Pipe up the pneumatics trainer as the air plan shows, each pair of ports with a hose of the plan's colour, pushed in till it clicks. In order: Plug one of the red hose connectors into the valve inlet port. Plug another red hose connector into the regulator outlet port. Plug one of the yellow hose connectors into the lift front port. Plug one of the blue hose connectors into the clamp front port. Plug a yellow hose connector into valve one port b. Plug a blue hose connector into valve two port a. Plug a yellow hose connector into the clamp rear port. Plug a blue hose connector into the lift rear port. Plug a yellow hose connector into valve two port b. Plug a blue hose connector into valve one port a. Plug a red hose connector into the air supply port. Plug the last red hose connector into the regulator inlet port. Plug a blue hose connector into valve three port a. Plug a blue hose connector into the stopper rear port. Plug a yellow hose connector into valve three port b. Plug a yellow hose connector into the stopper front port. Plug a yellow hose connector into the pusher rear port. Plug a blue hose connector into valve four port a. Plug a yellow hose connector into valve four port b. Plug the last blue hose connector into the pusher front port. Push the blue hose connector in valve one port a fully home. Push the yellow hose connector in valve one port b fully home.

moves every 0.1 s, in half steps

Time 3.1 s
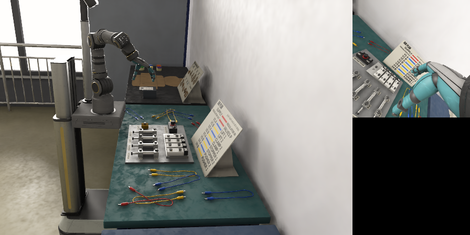C523 R467604622500600500600500506081t513490603i518589604m503589605e393569678

B514511523
hold
hold
hold
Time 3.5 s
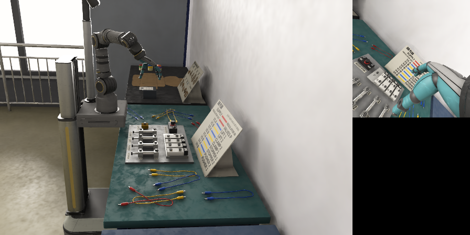C523 R472604628500600500599500510081t513490603i518589604m503589605e397569681

hold
hold
Rm500499500
Ri498500500m500487500
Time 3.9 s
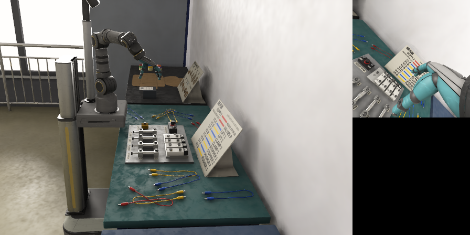C523 R472604628500600500599500510081t513490603i518589604m503589605e397569681

Ri497500500m500460488
Ri496500500m501453471
Ri497500500m502463460
Ri498500500m502483468
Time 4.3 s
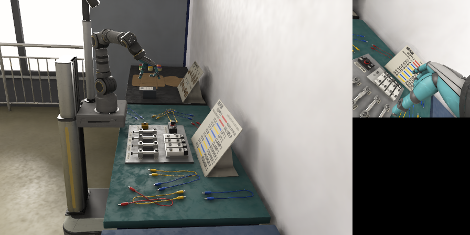C523 R472604628500600500599500510063t513490603i514589604m504541579e397569681

hold
hold
Rm500500498
R509508507503496501500t500505501i500495501
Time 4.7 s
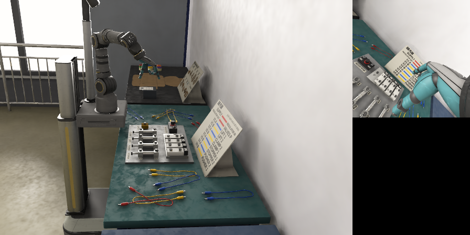C523 R472604628500600500599500510061t513490603i513589604m505536563e397569681

R521522519507490501500t500509500i499490498
R541544539512484502500t500512495i500489495
R560564559512482502500t500513489i500488489
R573580573512482502500t500512487i500489488
